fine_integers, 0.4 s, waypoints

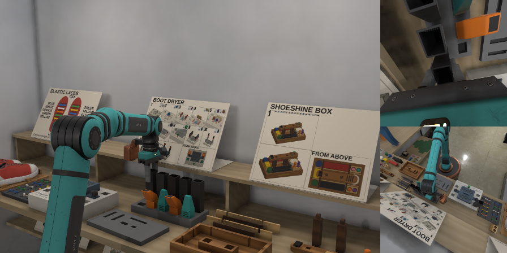R 808 -28 906, 0 0 -100, -94 33 0, 33. Camera -790 -626 1461, 95 25 -19, 26 -97 0
80832,-2844,90589,18135,-25639,54,3316

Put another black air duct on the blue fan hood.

80506,-1030,101408,18119,-25637,18,2323
